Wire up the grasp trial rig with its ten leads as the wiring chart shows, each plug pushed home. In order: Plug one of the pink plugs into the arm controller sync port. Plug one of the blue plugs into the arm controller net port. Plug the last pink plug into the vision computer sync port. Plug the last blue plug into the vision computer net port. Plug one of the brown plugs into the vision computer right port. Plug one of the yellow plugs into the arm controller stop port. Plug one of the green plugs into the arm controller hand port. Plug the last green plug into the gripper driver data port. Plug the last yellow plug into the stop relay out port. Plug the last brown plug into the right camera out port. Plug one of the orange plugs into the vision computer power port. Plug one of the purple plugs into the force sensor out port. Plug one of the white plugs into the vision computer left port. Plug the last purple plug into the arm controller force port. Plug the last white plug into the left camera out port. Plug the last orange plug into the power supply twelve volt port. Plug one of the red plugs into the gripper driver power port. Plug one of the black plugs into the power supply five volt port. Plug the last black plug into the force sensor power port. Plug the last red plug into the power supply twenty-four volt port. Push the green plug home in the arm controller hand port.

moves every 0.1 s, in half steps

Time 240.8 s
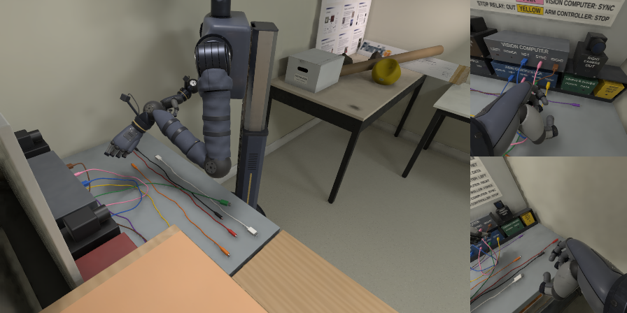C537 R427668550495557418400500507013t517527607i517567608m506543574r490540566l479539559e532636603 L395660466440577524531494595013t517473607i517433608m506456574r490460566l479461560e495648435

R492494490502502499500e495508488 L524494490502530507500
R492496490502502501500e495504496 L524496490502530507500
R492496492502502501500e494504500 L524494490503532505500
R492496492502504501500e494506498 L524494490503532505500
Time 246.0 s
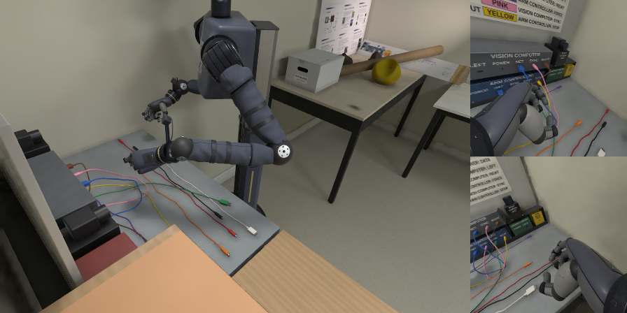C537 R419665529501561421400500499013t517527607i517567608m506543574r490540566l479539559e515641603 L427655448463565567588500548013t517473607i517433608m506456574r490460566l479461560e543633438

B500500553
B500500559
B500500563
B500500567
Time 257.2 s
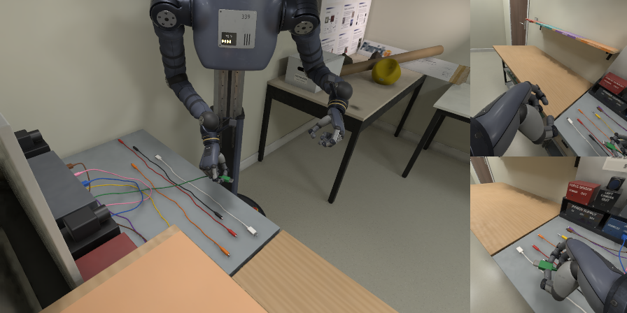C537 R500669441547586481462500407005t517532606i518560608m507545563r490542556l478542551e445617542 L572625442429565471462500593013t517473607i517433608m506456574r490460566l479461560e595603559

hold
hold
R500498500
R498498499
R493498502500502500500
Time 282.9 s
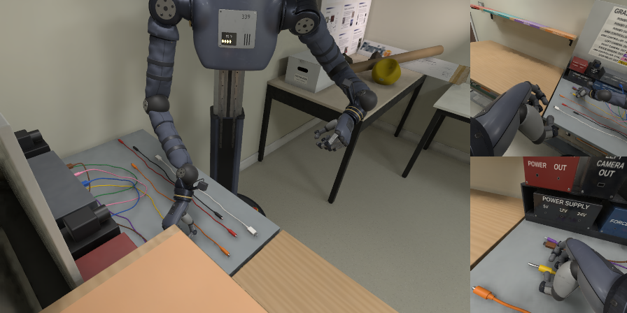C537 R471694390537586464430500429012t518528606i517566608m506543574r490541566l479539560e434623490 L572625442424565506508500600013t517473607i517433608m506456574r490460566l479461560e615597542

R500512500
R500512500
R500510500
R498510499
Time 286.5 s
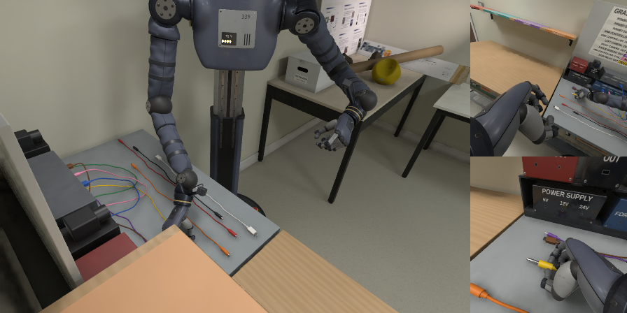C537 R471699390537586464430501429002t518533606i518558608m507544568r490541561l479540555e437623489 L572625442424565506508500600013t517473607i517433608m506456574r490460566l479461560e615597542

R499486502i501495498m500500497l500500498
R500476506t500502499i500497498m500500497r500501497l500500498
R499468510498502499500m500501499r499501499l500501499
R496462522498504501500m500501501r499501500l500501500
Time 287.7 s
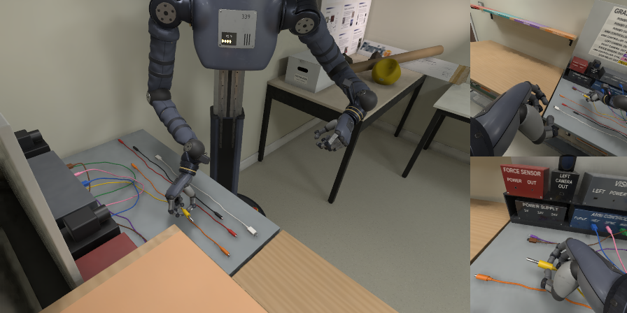C537 R469681411530586459419500441003t517533606i518558608m507545565r490542558l478541552e432624512 L572625442424565506508500600013t517473607i517433608m506456574r490460566l479461560e615597542

R494474552499512502500t501504498i501495497
R490476551499512502500r500501498e496492545
R484480550500514500500t501505498
R480482549500514500500
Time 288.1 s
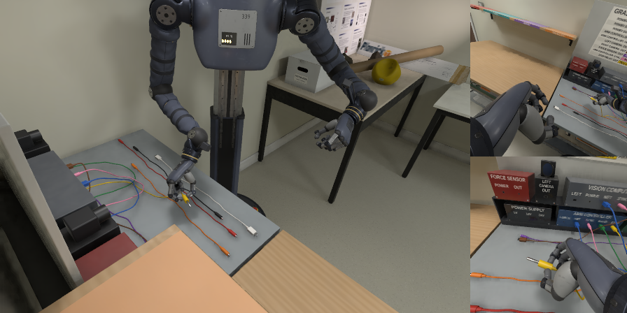C537 R466676422525586456414500449003t518533606i518558608m507545563r490543556l478542551e432622523 L572625442424565506508500600013t517473607i517433608m506456574r490460566l479461560e615597542

R477484548502514501500t500504498i501495498
R475488547500514500500t500503498i501496498
R475490547500514500500t500501499i501497499m500500501r500499501e493486540
R473492546500514500500m500500502r500499502l501499501
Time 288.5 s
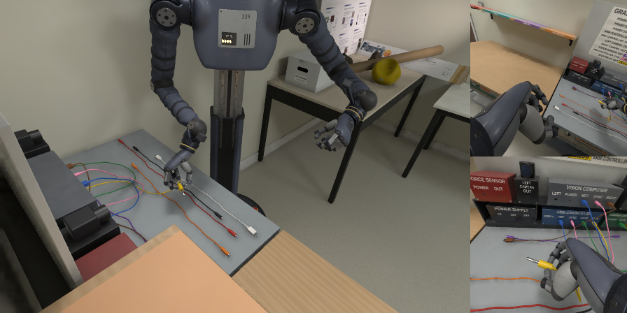C537 R461673433521586454409500459003t518533606i519559608m507545563r490543556l478542551e431619532 L572625442424565506508500600013t517473607i517433608m506456574r490460566l479461560e615597542

R469492543500514500500m500500503r500499503l501499502
R467492545500516500500m500499503
R465492546500516500500r500499502l500500502
R466492547500514500500e488480536
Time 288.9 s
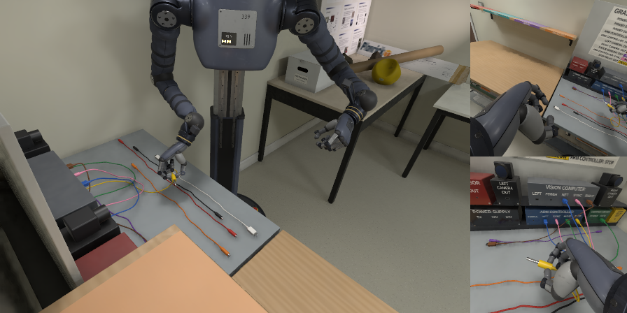C537 R454671443516586452405500469003t518533606i519559608m507544566r490542559l479541553e430615542 L572625442424565506508500600013t517473607i517433608m506456574r490460566l479461560e615597542

R465492544499514502500
R464492542500516500500
R462494541500516500500
R460494541500514500500
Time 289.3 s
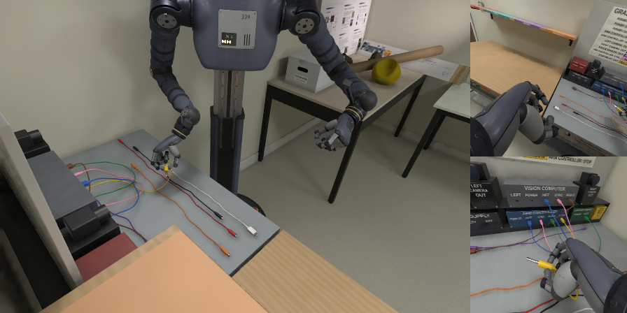C537 R445669452510586450402500480003t518533606i519559608m507544567r490541560l479541554e427610549 L572625442424565506508500600013t517473607i517433608m506456574r490460566l479461560e615598542

R460494539500514500500e486474527
R459496536500516500500
R459500536500516500500
R459500535500514500500
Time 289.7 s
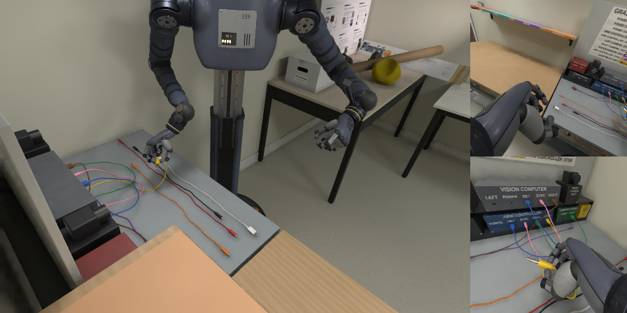C537 R436669460504586449400500492003t518533606i519559608m507544567r490541560l479541554e425604556 L572625442424565506508500600013t517473607i517433608m506456574r490460566l479461560e615597542

R459500535500514500500
R458500534499514502500e489480518
R456500532501514502500
R457498530502516501500
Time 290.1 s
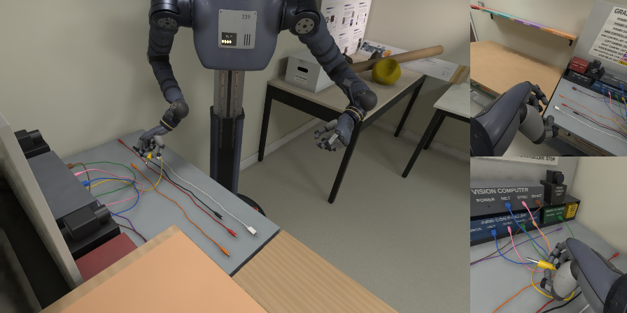C537 R426668468498586449400499502003t518533606i519559608m507544567r490541560l479541554e423600560 L572625442424565506508501600013t517473607i517433608m506456574r490460566l479461560e615598542

R456498532500516500500
R456498533500514500500
R453498535500514500500e485474517
R453498535500514500500
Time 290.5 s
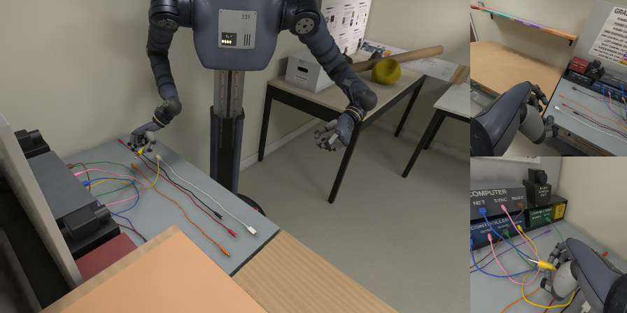C537 R416668475493586450401500513003t518533606i519559608m507544567r490541560l479541554e421594564 L572625442424565506508500600013t517473607i517433608m506456574r490460566l479461560e615598542

R454500533500516500500
R454498533500516500500
R456496533500514500500e491476512
R458496532500514500500
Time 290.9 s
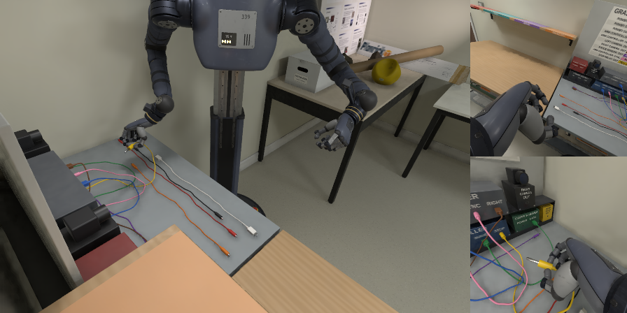C537 R406668482488586451403500524003t518533606i519559608m507544567r490541560l479541554e419589568 L572625442424565506508500600013t517473607i517433608m506456574r490460566l479461560e615598542

R456498532502514501500e506482514
R456498533502516501500e526486519
R456498533499516502500
R460500531499512502500e521490516
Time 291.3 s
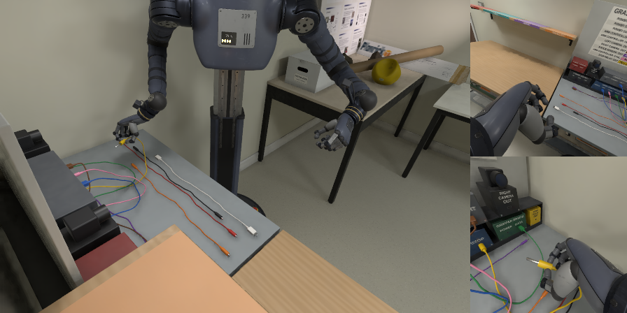C537 R396667489482586453406500535003t518533606i519559608m507544567r490541560l479541554e422585571 L572625442424565506508500600013t517473607i517433608m506456574r490460566l479461560e615597542

R468500526500510500500
R476500520500508500500
R479500515500506500500
R487502509500504500500
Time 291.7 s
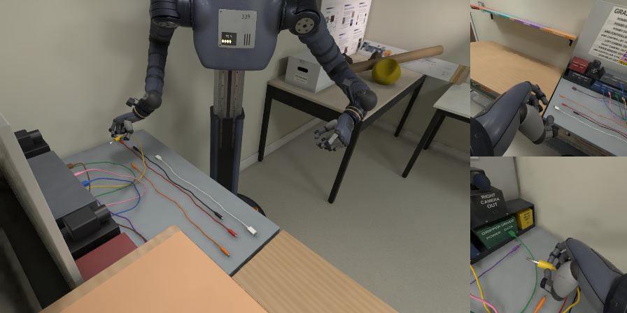C537 R390667494479586454409500541003t518533606i519559608m507544567r490541560l479541554e424584573 L572625442424565506508500600013t517473607i517433608m506456574r490460566l479461560e615597542

hold
hold
R497498495500502500500
R491498489500504500500
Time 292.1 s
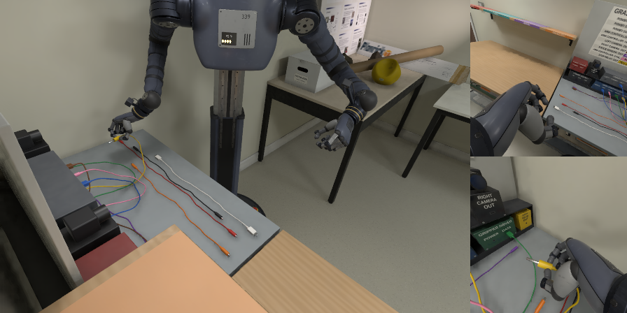C537 R389667494479586454409500542003t518533606i519559608m507544567r490541560l479541554e424584573 L572625442424565506508500600013t517473607i517433608m506456574r490460566l479461560e615597542

R484498481500506500500
R478498475502508501500
R473498470502510501500e502534478
R470496467501512498500e515542475
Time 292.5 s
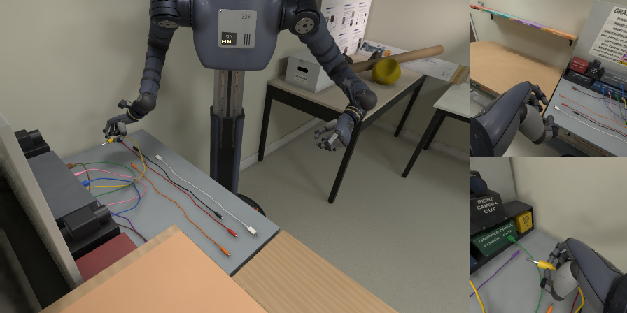C537 R384667489476586456412500547003t518533606i519559608m507544567r490541560l479541554e423589569 L572625442424565506508500600013t517473607i517433608m506456574r490460566l479461560e615597543

R468496466501512498500
R465496468500512500500
R460498470500512500500
R457502474502512501500
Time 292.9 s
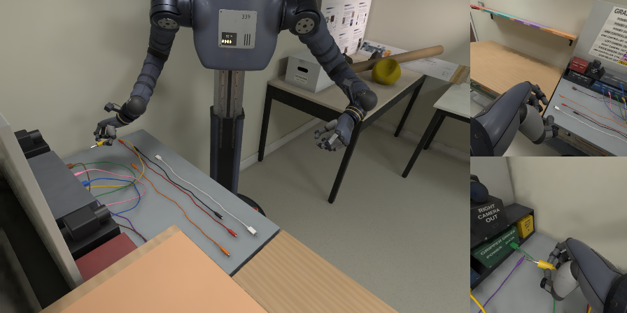C537 R377666482473587458417501555003t518533606i519559608m507544567r490541560l479541554e423597562 L572625442424565506508500600013t517473607i517433608m506456574r490460566l479461560e615598543

R456504478502510501500
R455506482500510500500e477516471
R454508487500510500500
R453510489500508500500
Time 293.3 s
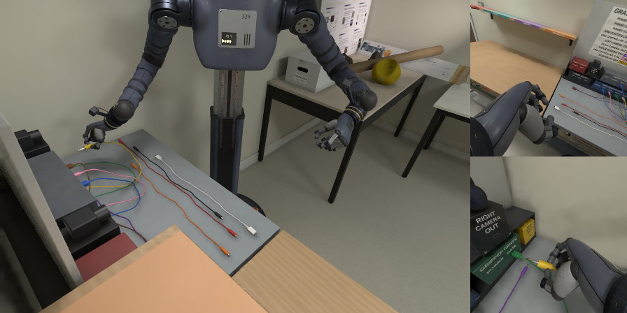C537 R367668478470587461421500561003t518533606i519559608m507544567r490541560l479541554e418602555 L572625442424565506508500600013t517473607i517433608m506456574r490460566l479461560e615597543

R453514491500508500500
R454516496500508500500e479508478
R454518500498506499500
R455518504499504498500
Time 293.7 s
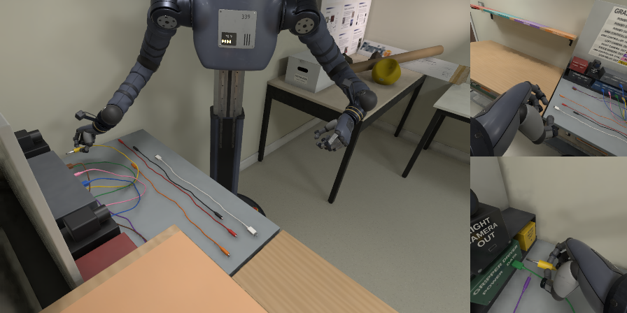C537 R356671477468587462425501566003t518533606i519559608m507544567r490541560l479541554e414604550 L572625442424565506508500600013t517473607i517433608m506456574r490460566l479461560e615598542

R458520511499504498500
R459522514497504497500t499501500i500496498m500500501
R460524518497504495500e483494495
R463524521497504495500
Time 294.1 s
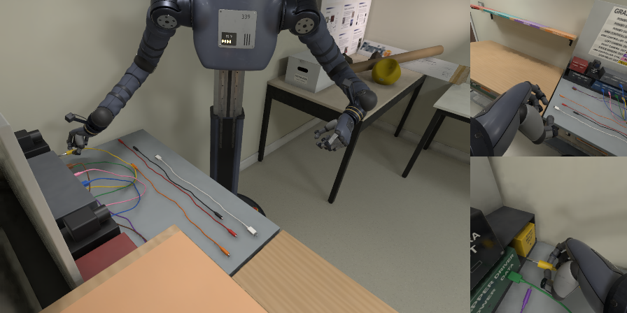C537 R347676480469587461427504568003t517533607i518559608m507544567r490541560l479541554e411603548 L572625442424565506508500600013t517473607i517433608m506456574r490460566l479461560e615598542

R465524522497502495500t500503498i501495497m500501499
R466522520497502495500t501502499i501497498
R463522521497502495500
R464524519497502497500m500500501
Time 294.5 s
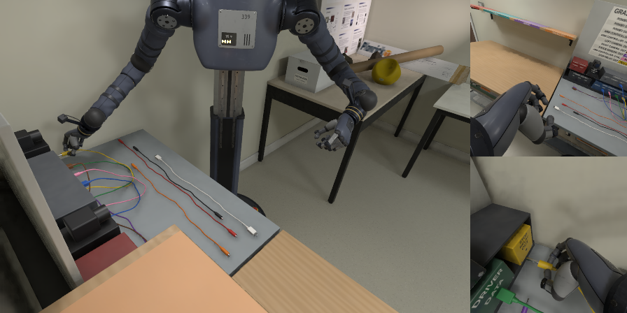C537 R339682484472587460428509569004t518533607i519559608m507544566r490541560l479541554e409603547 L572625442424565506508500600013t517473607i517433608m506456574r490460566l479461560e615598542

R467522514499502498500t500502499e483496487
R471518509i500496498
R478514506t500503499m500500499r499501499l500500499
R484510504t499502499i500497498
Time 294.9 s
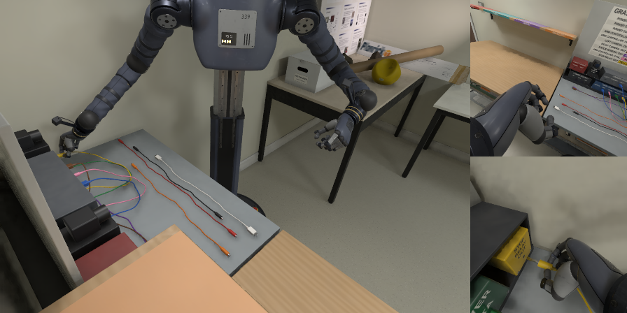C537 R333686486473587459429510569003t518533607i518559608m507544567r490542560l478541554e406602544 L572625442424565506508500600013t517473607i517433608m506456574r490460566l479461560e615597542

hold
Rt500502499m500500501r500499501l501500501
hold
hold
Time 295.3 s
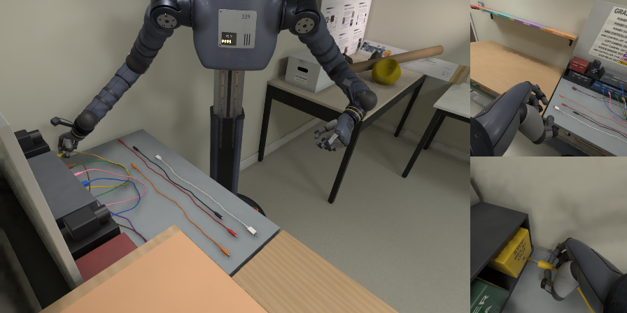C537 R332686486472587460429510569003t517533607i518559608m507544567r490541560l479541554e405603544 L572625442424565506508500600013t517473607i517433608m506456574r490460566l479461560e615597542

hold
R500502500
R500502500501500498500
R499502498503500497500
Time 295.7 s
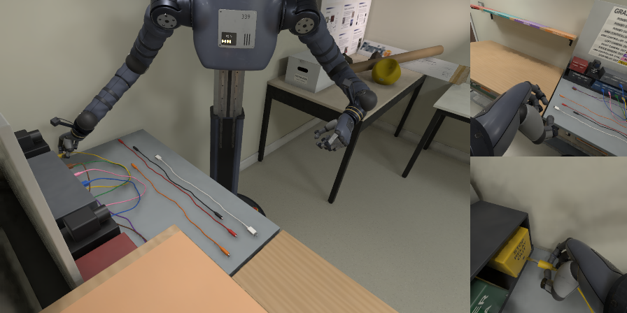C537 R332687486473588460429510570003t518533607i518559608m507544567r490541560l479541554e405603543 L572625442424565506508500600013t517473607i517433608m506456574r490460566l479461560e615597542

R497500497503500497500
R499500498503498497500
R499500498503498497500
R499500498503500497500
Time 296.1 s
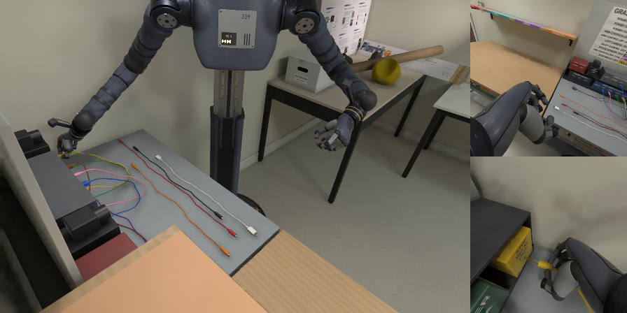C537 R331687486476589462429510569003t518533607i518559608m507544567r490541560l479541554e404602542 L572625442424565506508500600013t517473607i517433608m506456574r490460566l479461560e615597542

R499500498
R500500500502500499500
R500500500
hold
hold
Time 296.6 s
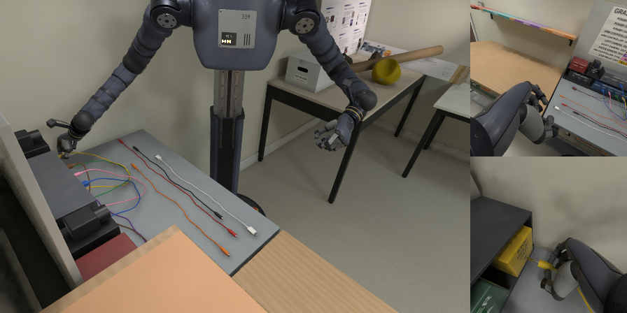C537 R331687486477590463429510570003t518533607i518559608m507544567r490541560l479541554e403602542 L572625442424565506508500600013t517473607i517433608m506456574r490460566l479461560e615597542

hold
R500498500
hold
R500498500
R499498498
hold
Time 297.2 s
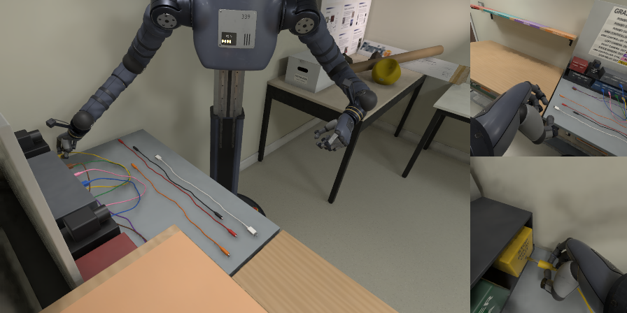C537 R331687485476590463429510570003t518533607i518559608m507544567r490541560l479541554e403602542 L572625442424565506508500600013t517473607i517433608m506456574r490460566l479461560e615597542

R499500498
R497500497
R497500497
R497500497
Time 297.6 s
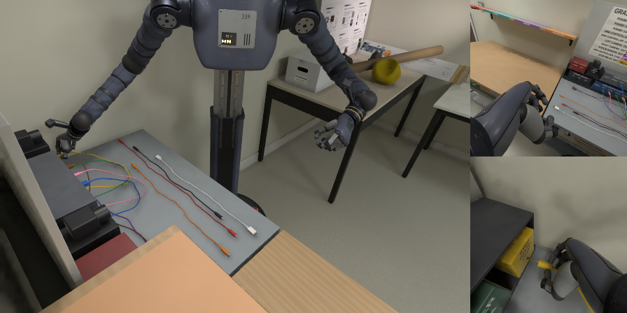C537 R331687485477590463429510570003t518533607i518559608m507544567r490541560l479541554e402602541 L572625442424565506508500600013t517473607i517433608m506456574r490460566l479461560e615597542

R497500497
hold
R499500498t500502498i501497499
R497500497
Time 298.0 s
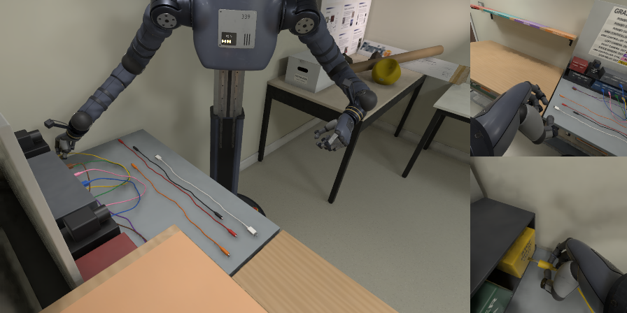C537 R330687484477590463429510570003t518533606i518559608m507544567r490541560l479541554e402602540 L572625442424565506508500600013t517473607i517433608m506456574r490460566l479461560e615597542

R497500497
R497500497
R497500497
hold
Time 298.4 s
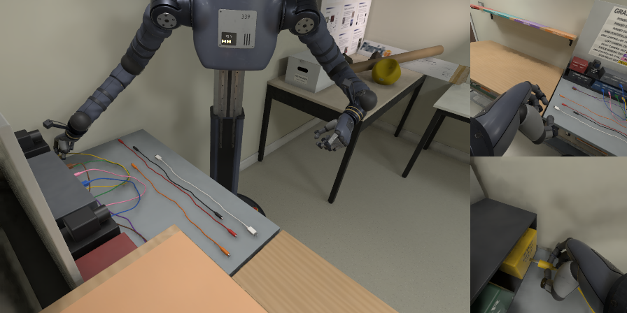C537 R329687484476590463429510570003t518533606i519559608m507544567r490541560l479541554e402602540 L572625442424565506508500600013t517473607i517433608m506456574r490460566l479461560e615597542

R498498499
R499498498
R497500497
R497500497
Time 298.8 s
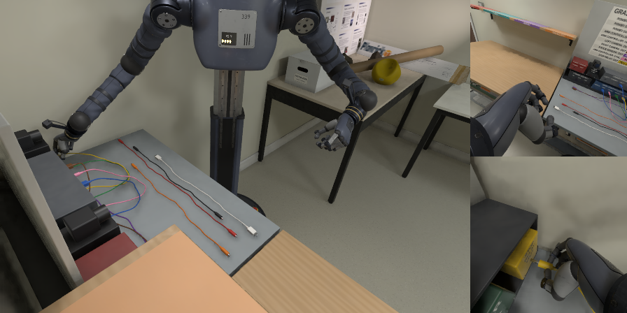C537 R329687483476590463429510570003t518534606i519559608m507544567r490541560l479541554e401602539 L572625442424565506508500600013t517473607i517433608m506456574r490460566l479461560e615597542

R497500495
R497500495
R497500495t500502499
R497500495i500496498m500500499r500501499l500500499
R500500500t500503499i500495498m500500498r500501498
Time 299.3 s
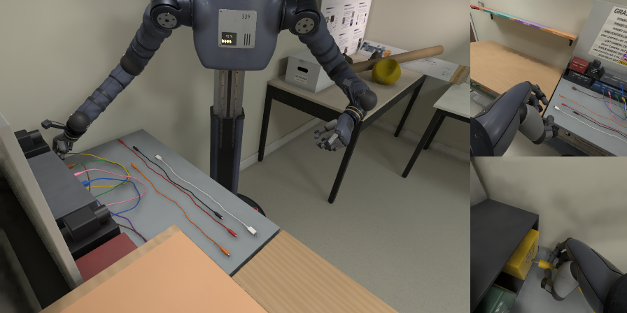C537 R329687483476590463429510570003t517534606i519559608m507544567r490541560l479541554e401603538 L572625442424565506508501600013t517473607i517433608m506456574r490460566l479461560e615597542

Rm500500497l500501498
Rt501504498r500501498
Ri501495498m500500498r500501498l500501498
Rr500501498
hold
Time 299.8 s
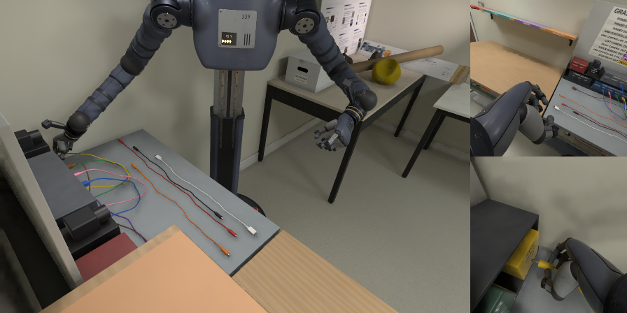C537 R329687483476590463429510570003t518534606i518559608m507544564r490543557l478542551e401603539 L572625442424565506508500600013t517473607i517433608m506456574r490460566l479461560e615597542

Rt500503499m500501499
R501500498t500504498i501494497
R499500498t500505498i501493497
hold
